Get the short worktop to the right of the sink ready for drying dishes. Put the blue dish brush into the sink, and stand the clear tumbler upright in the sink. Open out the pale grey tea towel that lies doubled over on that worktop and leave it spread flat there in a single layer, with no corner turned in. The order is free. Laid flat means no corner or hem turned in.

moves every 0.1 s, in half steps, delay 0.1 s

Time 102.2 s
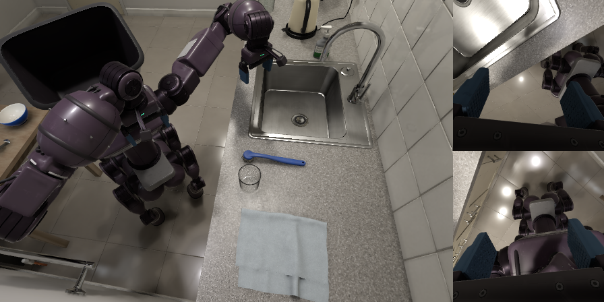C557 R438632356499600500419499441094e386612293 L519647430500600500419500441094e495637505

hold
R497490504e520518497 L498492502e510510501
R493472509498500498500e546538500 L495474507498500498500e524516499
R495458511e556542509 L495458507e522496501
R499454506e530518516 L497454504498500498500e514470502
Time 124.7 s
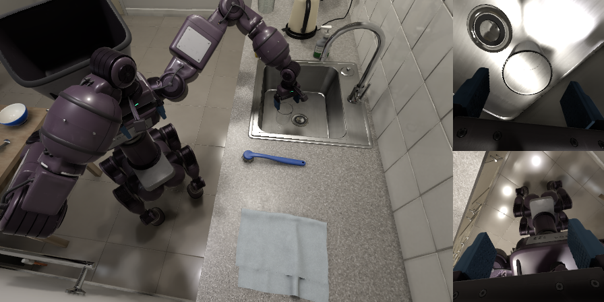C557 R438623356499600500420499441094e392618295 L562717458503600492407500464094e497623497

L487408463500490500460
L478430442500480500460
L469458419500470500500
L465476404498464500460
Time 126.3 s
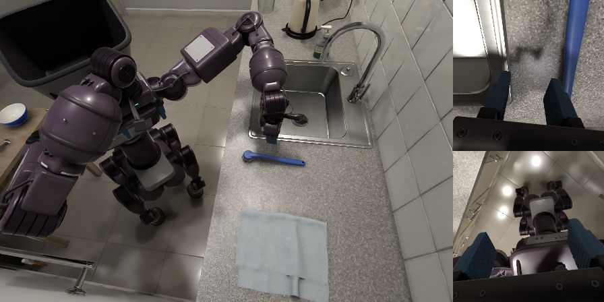C557 R438623356500600500420499441094e392618295 L535692388508600498469501405046e520634474

L478498442498478500500
L488500467498488500500
L494500487
hold
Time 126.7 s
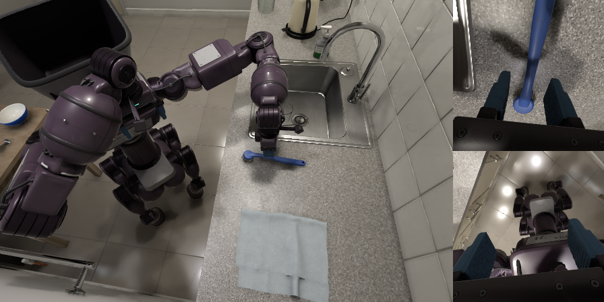C557 R438623356499600500420499441094e392618295 L530691375509600499485500401046e527644463

L500500500
hold
hold
hold
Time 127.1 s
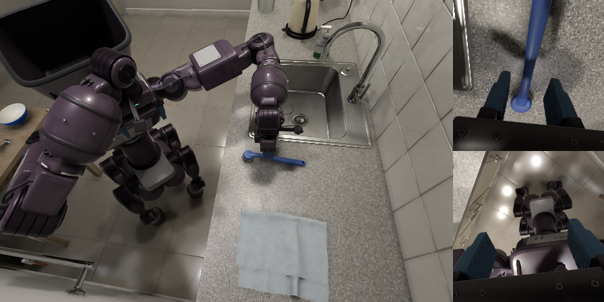C557 R438623356499600500420499441094e392618295 L530691374509600499485500401046e527644462

L502522500500502502500
L504546498500504502500
L506564499500506500500
L508564497
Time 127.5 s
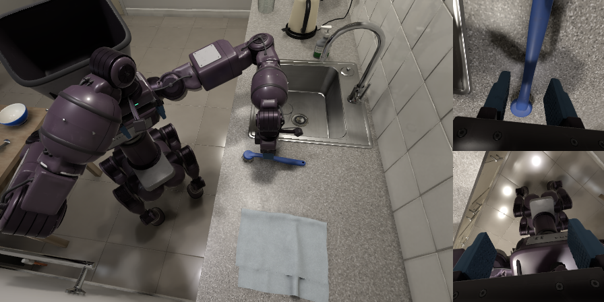C557 R438623356500600500420499441094e392618295 L530695374508600499483500401046e528646462

L506558499500504500500e503510496
L504546499
L502526500
L500510500
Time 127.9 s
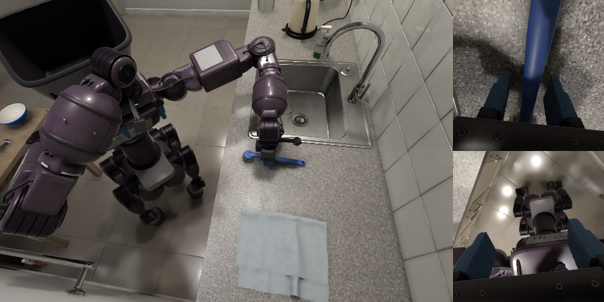C557 R438623356499600500420499441094e393618295 L531707374508600499481500402046e529648461

hold
L500500500500500500460
L500502500500500500460
L500500500500500500460
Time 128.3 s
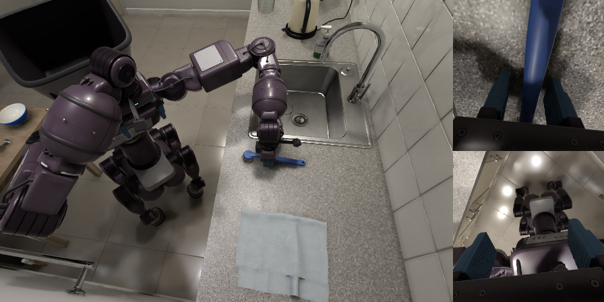C557 R438623356500600500420499441094e392618295 L531708374508600499481500402046e529649461

L500498500500500500462
L500498500
hold
L500498500
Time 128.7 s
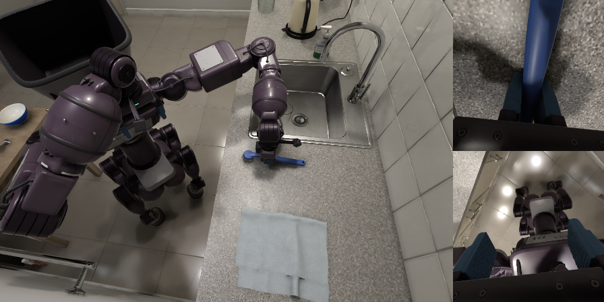C557 R438623356500600500420499441094e393618295 L531708374508600499481500402018e529649461

L500482500
L500462500
L500446500
L500444500
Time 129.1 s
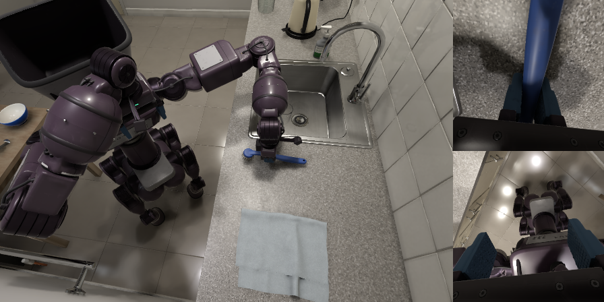C557 R438623356500600500420499441094e393618295 L531703374508600498481500402018e528648461

L500462500
hold
hold
hold
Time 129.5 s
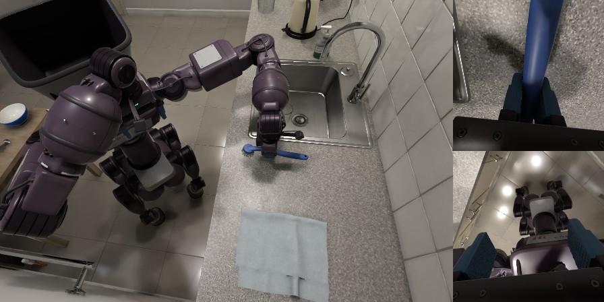C557 R438623356499600500420499441094e393618295 L531697374508600499481500402018e528646462

L508500513
L520500532500498500500
L536500558
L549498578
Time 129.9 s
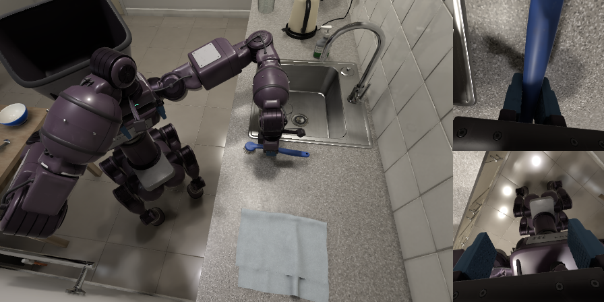C557 R438623356500600500420499441094e393618295 L534697378508600499481500402018e527644464

L558498591500498500500
L561498595
L563500597500498498500
L563498597500498498500
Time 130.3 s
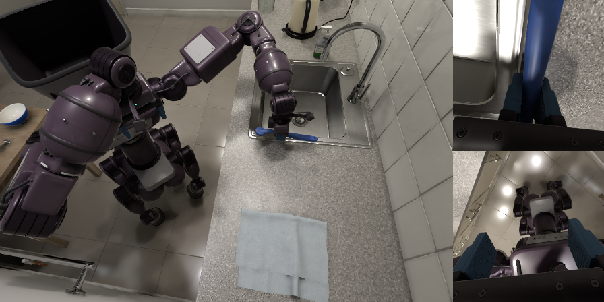C557 R438623356500600500420499441094e392618295 L545697396508600498482500402018e518632477

L563498599e457460538
L561500599500498500500e462470533
L561512595500496500500
L556528588
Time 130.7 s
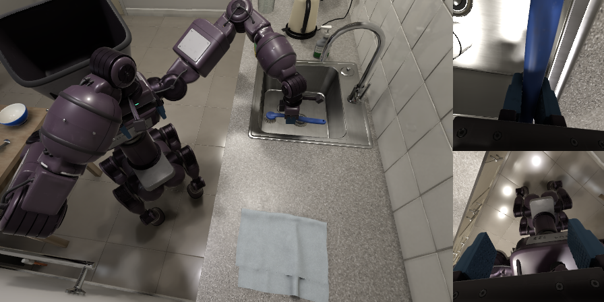C557 R438623356500600500420499441094e392618295 L558697417508600498484499401018e508623485

L541558563
L523586535
L508606513
L502610502
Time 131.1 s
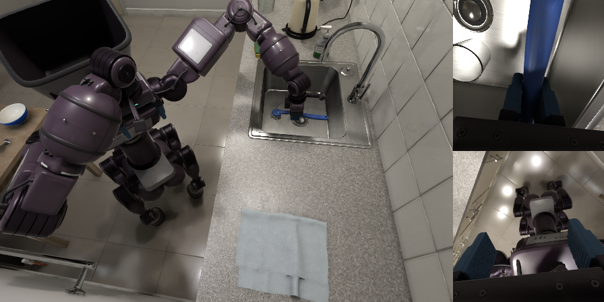C557 R438623356500600500420499441094e392618295 L565711428508600498485499401018e508623485

L498610498
L498608500
L500604500
L500596500
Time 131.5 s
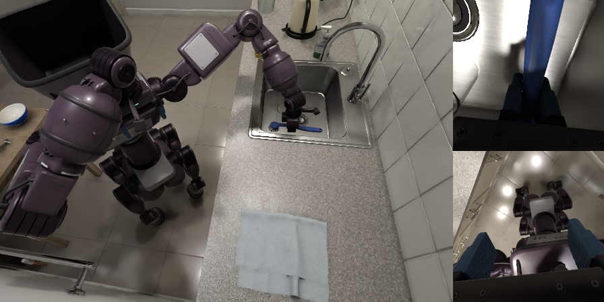C557 R438623356500600500420499441094e392618295 L565734428508600498485499401018e515631480

L500572500
L498546500
L500518500
L498506500
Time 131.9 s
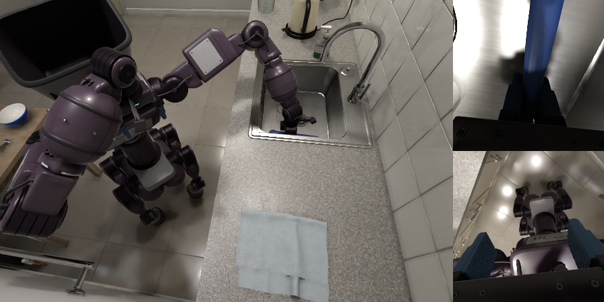C557 R438623356500600500420499441094e392618295 L565747428508600498485499401018e520640476

hold
hold
L500502500
L502506500
L500510500
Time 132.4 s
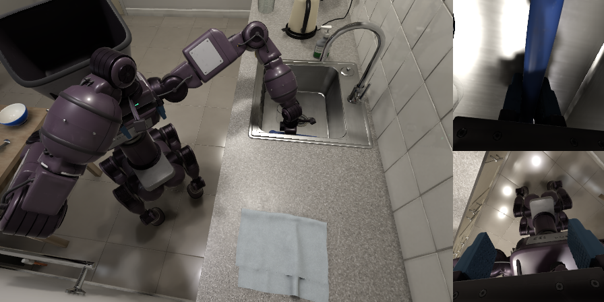C557 R438623356500600500420499441094e392618295 L565748428508600498485499401018e521640476

L500512500
L500512500
L500512500
L500512500
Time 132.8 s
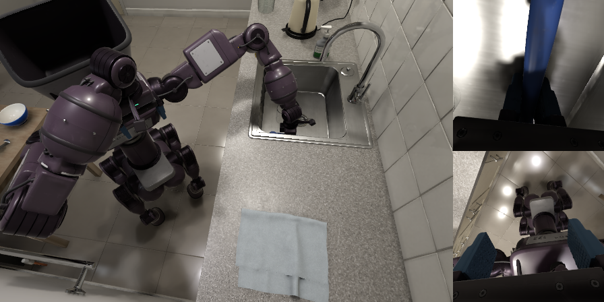C557 R438623356500600500420499441094e392618295 L565750428508600498485499401018e521642476

L500512500
L500512500
L500500500
hold
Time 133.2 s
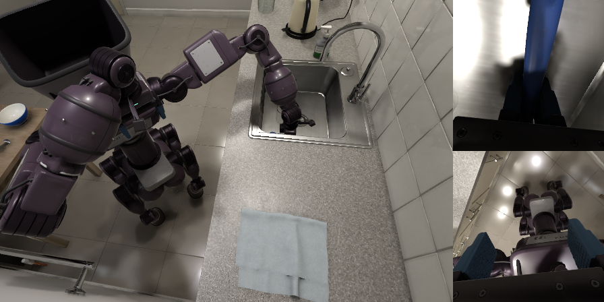C557 R437623356500600500420500441094e392618295 L565751428509600498485500401018e522643475

hold
hold
hold
hold
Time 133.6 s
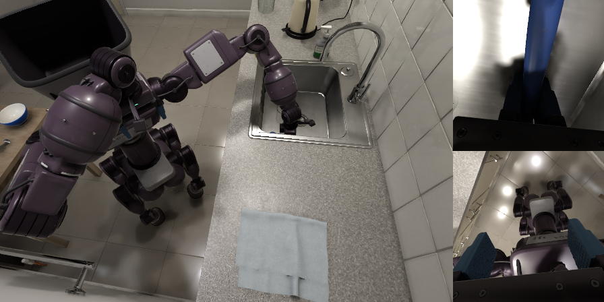C557 R438623356500600500420499441094e392618295 L565751428509600498485499401018e522643475

L500500500500500500527
hold
hold
hold
hold
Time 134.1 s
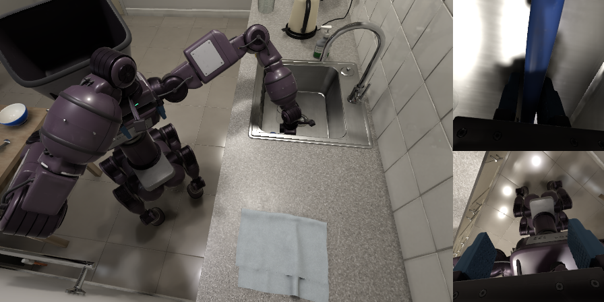C557 R438623356499600500420499441094e392618295 L565751428509600498485499401032e522643475

hold
L500492500
L500474500
L500448500
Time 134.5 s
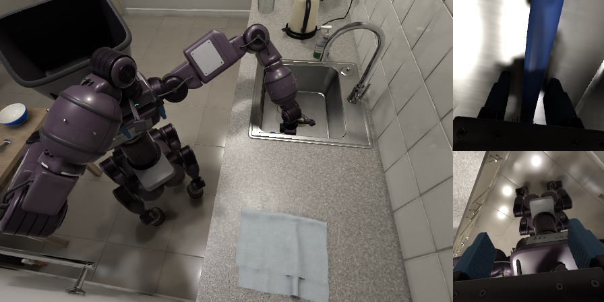C557 R438623356499600500420499441094e392618295 L565750428509600498485499401045e522642475

L498424498
L500406500
L500396500
L500390500
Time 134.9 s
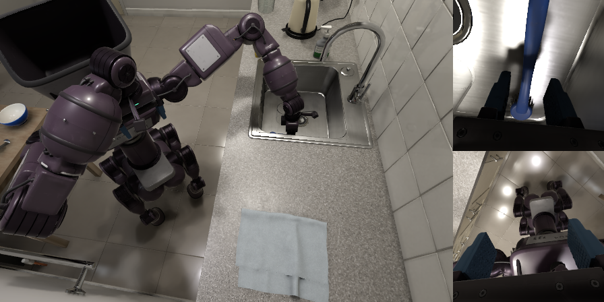C557 R438623356499600500420499441094e392618295 L565734428509600498485499401045e517634479

L500388498
L500388498
L497392490e469470522
L494402472500504500540
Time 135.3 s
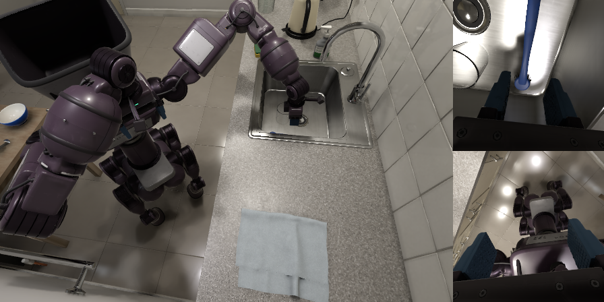C557 R438623356499600500420499441094e392618295 L565711428509600498485499401045e509623483

L489422445500516498540
L482450422500526498540
L477476402498532498540
L476492392496534497540
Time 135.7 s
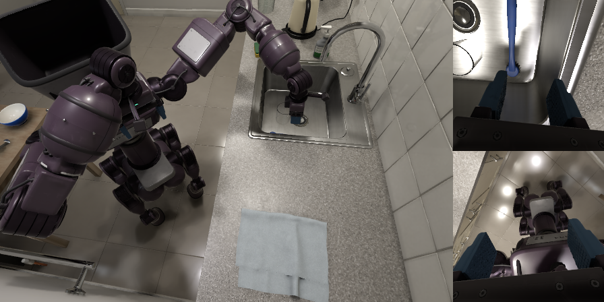C557 R438623356499600500420499441094e392618295 L562696415510599496472499404061e508622484

L473498389496534497500
L473498389498534496500
L473500389498532496500
L473500389496532497500
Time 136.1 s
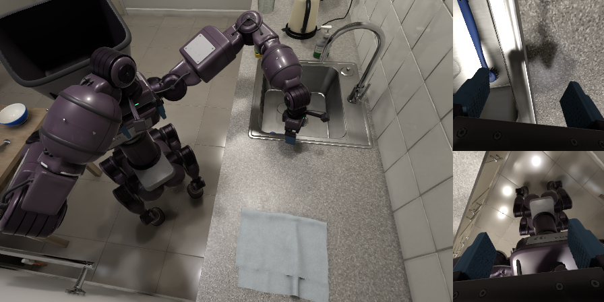C557 R438623356500600500420499441094e392618295 L557696393511599492450498413093e517632477

L473500389496534497500
L474500390496534497500
L473500389496532497500e536556419
L471500389496532497500
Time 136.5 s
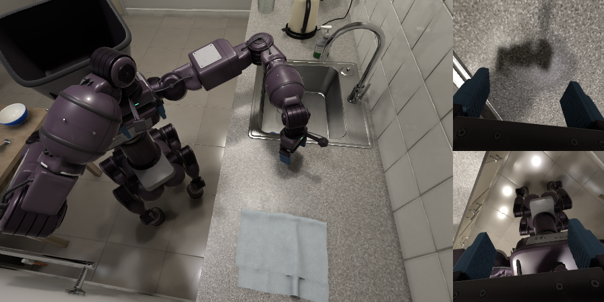C557 R438623356500600500420499441094e392618295 L552696370510599486431497428093e527646464

L471498389498534496500
L472500391498534496500
L474500390496532497500
L474500390496532497500
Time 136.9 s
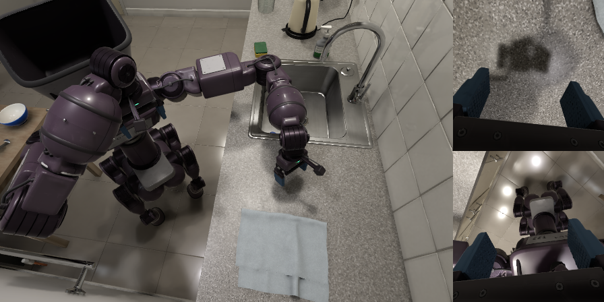C557 R438623356500600500420499441094e392618295 L546695347509598482416498446093e533656445

L474500390498532496500
L471498389496534497500e493520398
L471500389496534497500e487514399
L474500392496532497500
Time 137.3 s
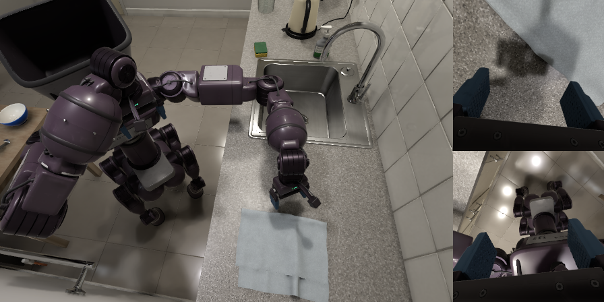C557 R438623356499600500420499441094e393618295 L541695325506597478405498468093e533663423

L474504396497532494500
L478512412498528496500
L484530442498518498500
L494546472
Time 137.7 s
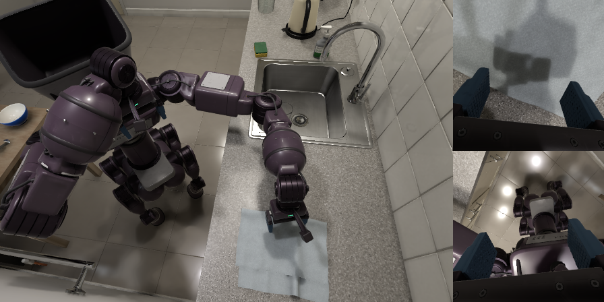C557 R438623356500600500420499441094e393618295 L536697305503597475401500488093e528665404

L501550492
L502540498498500498500
hold
L500506502
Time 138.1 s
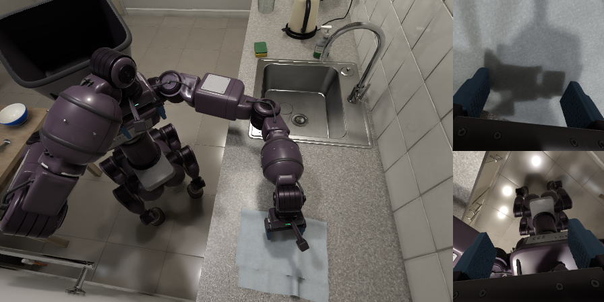C557 R438623356499600500420499441094e393618295 L535706302503597474401501490093e527670401

hold
hold
L500502500
L500506500
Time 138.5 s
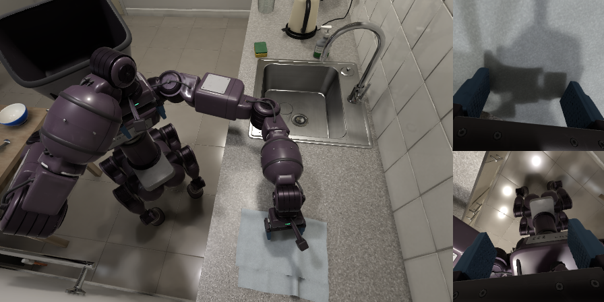C557 R438623356500600500420499441094e393618295 L535706303503597474401501490093e527670401

L500510500
L500512500
L500514500
L500514500
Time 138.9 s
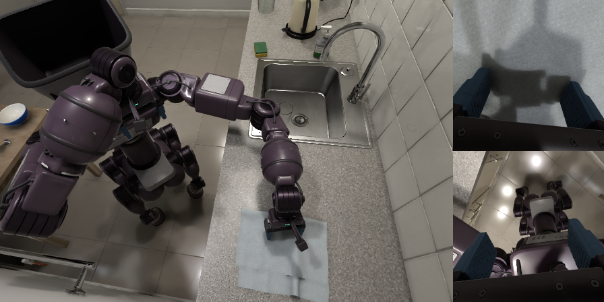C557 R438623356499600500420499441094e393618295 L535708303503597474401501490093e527671401

L500500500
hold
hold
hold
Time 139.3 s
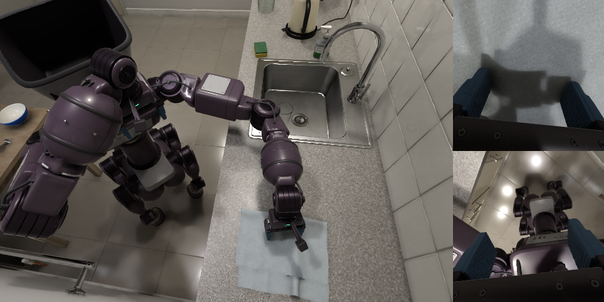C557 R438624356499600500420499441094e393618295 L535708303503597474401500490093e527671401

hold
hold
L495502521
L492502545
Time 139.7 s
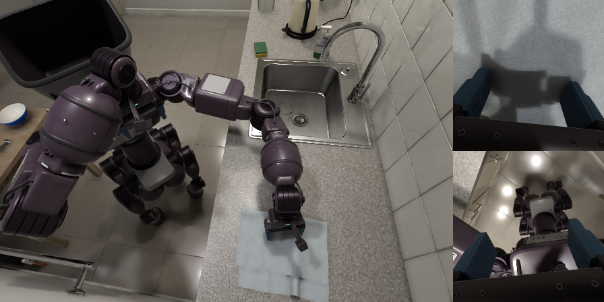C557 R438623356500600500420499441094e393618295 L535708303503597474401500490093e527671401

L490502576
L486504591
L485502601
L483502603
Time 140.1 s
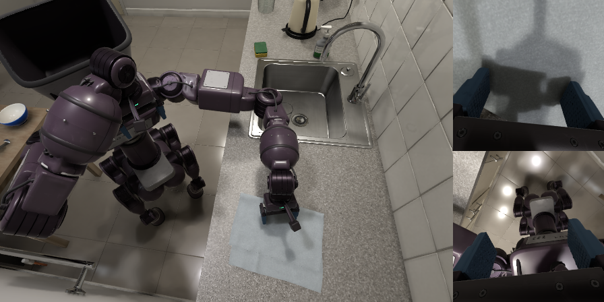C557 R438623356500600500420499441094e393618295 L532708318503596474401501489093e531671415

L485502603e511470601
L485504599
L487504584
L488500564
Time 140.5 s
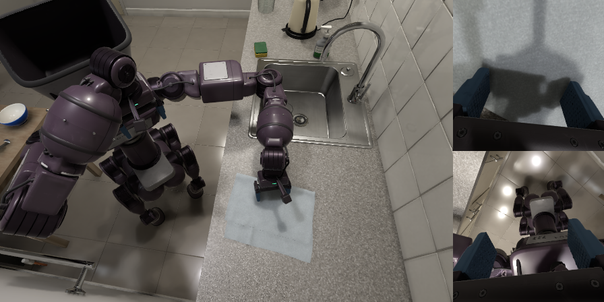C557 R438623356500600500420499441094e392618295 L529708339504596474401501489093e533666435

L494482533
L500464512
L500466500
hold
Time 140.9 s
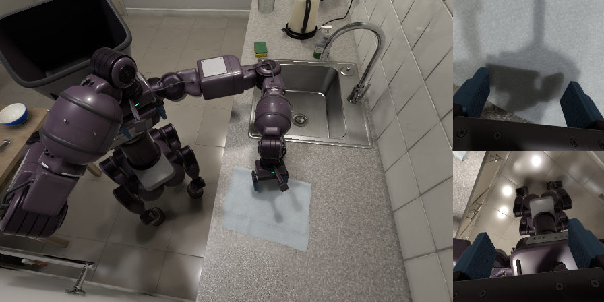C557 R438623356499600500420499441094e393618295 L528703345503596474401501490093e533661444

hold
L502502500
hold
hold
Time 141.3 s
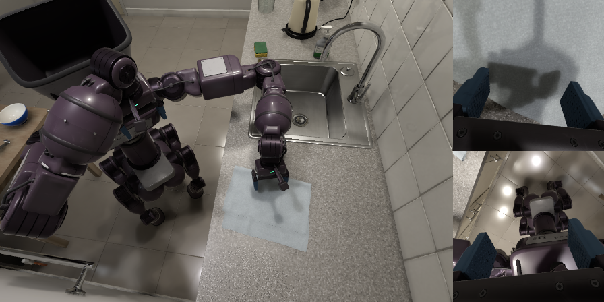C557 R438623356499600500420499441094e393618295 L528703345503597474401501490093e533661444

hold
L502500500
hold
L500498500
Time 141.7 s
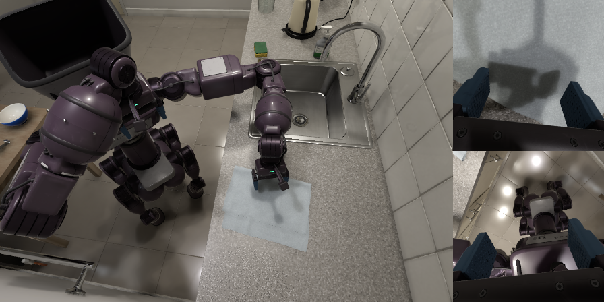C557 R438623356499600500420499441094e393618295 L528702345503597474401501490093e533661444

hold
hold
Re492492499
Re476468503
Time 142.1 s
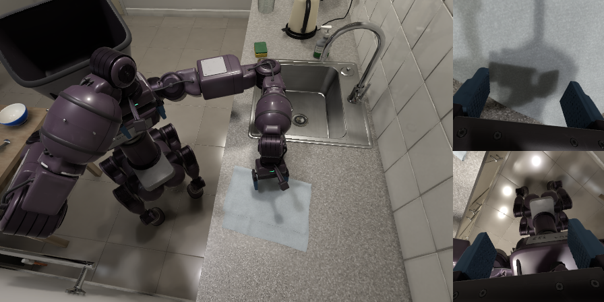C557 R438623356499600500420499441094e392618295 L528702345503597474401501490093e533661444

Re460450505
Re456450506
Re457450510
Re459450513
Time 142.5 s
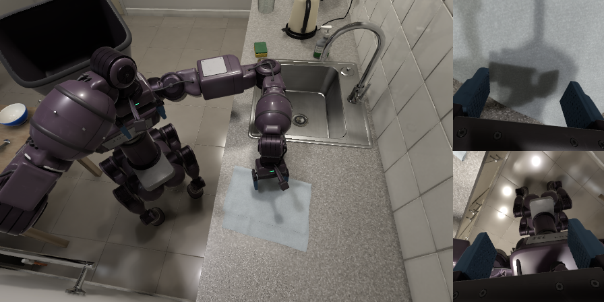C557 R438623356499600500420499441094e386610296 L528702345503596474401501490093e533661444

hold
Re486486504
hold
R498498502
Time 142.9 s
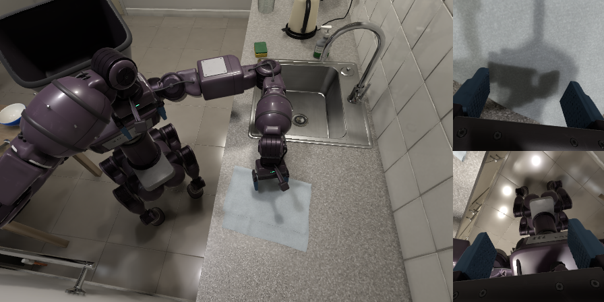C557 R438624355499600500419500441094e381604297 L529702344503597474401501490093e533661444

hold
R503504496500500500460 L502506498500500502460
R505506495498500500460 L503502494500500502460
R507510495496502499460 L504494487498498500460
